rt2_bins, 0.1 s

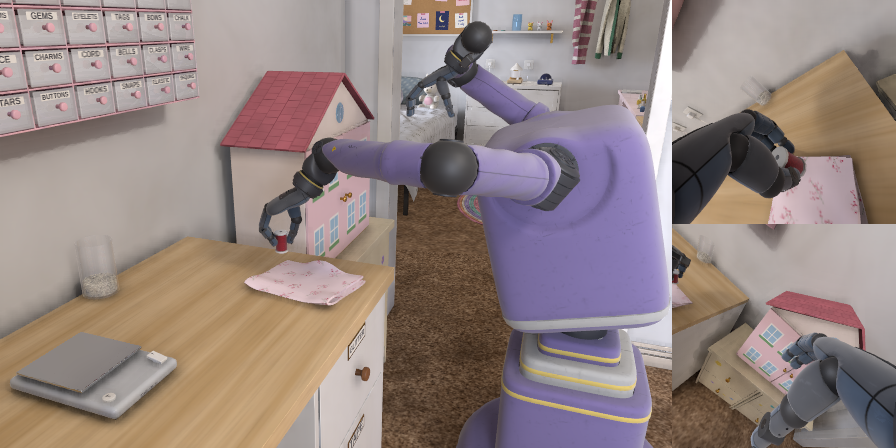R 414 9 303, 0 0 -100, 100 0 0, 83, tips 17 -11 104, 26 92 107, 7 92 107. L 623 432 89, 1 1 -100, -88 -47 -1, 17, tips 17 -24 105, 26 -57 106, 7 -57 106. Camera 109 1411 507, 35 -88 -33, -93 -37 -1

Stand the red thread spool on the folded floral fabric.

0 128 128 128 128 128 128 0 128 128 128 128 128 128 128 128 128 116 131 123 127 129 128 249 128 128 128 128 128 128 128 128 128
